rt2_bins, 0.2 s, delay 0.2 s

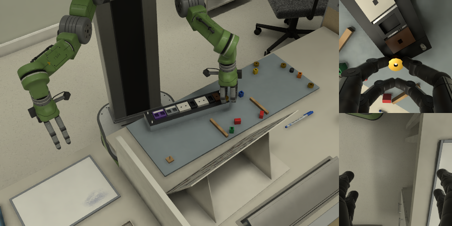R 407 -428 92, 0 0 -100, 97 25 0, 126, tips 18 -74 147, 18 74 147, -18 74 147, -18 -74 147. L 482 225 65, 9 12 -99, -82 57 -1, 16, tips 19 16 146, 18 -16 146, -18 -5 142, -18 4 143. Base. Camera 1370 -361 1129, -63 24 -74, 37 93 -2

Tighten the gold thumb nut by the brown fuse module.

0 128 128 128 128 128 128 0 128 128 128 128 128 128 128 128 128 128 128 128 128 128 128 128 128 114 255 128 128 128 128 128 128 128 128 128 128 128 128 128 128 128
